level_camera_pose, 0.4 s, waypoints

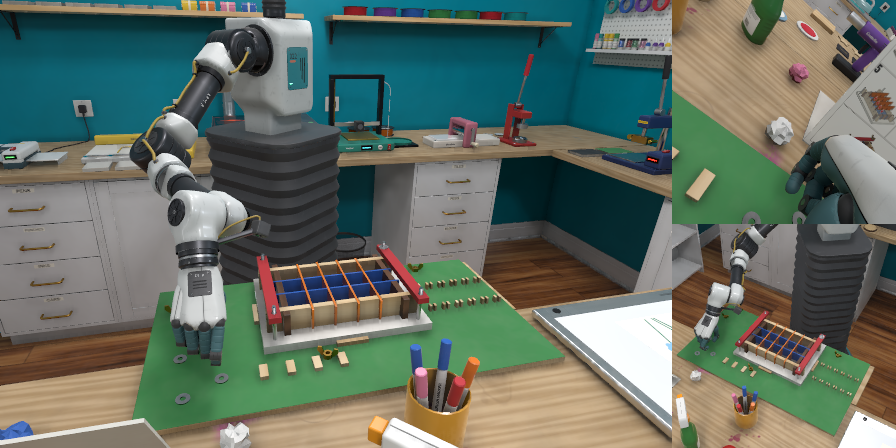R -180 456 546, 0 100 0, 24 0 -97, 16, tips 17 25 107, 17 69 108, 6 43 74, -10 40 66, -22 39 60. Base. Camera 522, 1 39 92, 100 -2 0
R455614387500600500524500403016t500500500i500500500m500500500r500500500l500500500 B500500500

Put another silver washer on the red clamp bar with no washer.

R455629387500600501525501403017i500499499
